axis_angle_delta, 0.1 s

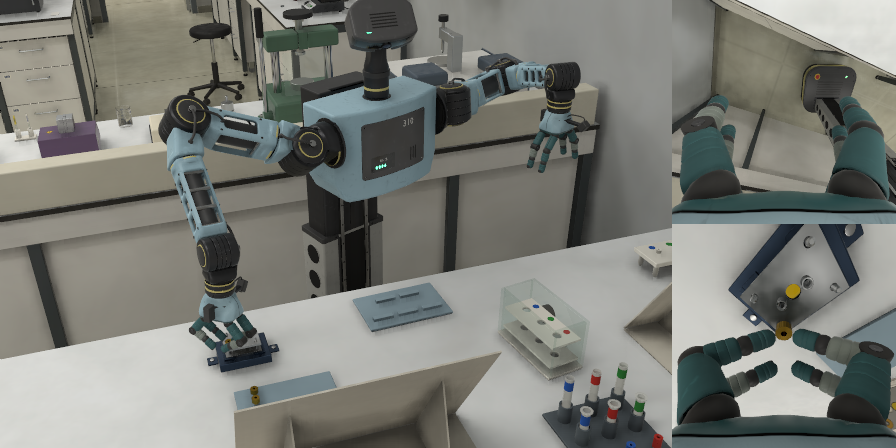R 246 -569 53, 6 -10 -99, 87 49 0, 14, tips 19 -15 109, 19 15 110, -19 15 109, -19 -14 109. L 279 402 211, 0 0 -100, 0 -100 0, 112, tips 19 66 131, 19 -66 131, -19 -66 131, -19 66 131. Base. Camera 1361 -1053 988, -72 50 -48, 59 81 -4

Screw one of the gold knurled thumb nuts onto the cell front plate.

right position: 0.9 1.0 0.0; rotation: -0.02 -0.02 1.00 39.0; gripper: 1.4; thumb: 0.0 0.0 0.0; index: 0.0 0.0 0.0; middle: 0.0 0.0 0.0; ring: 0.0 0.0 0.0
left position: 0.0 0.0 0.0
base: 0.0 0.0 0.0
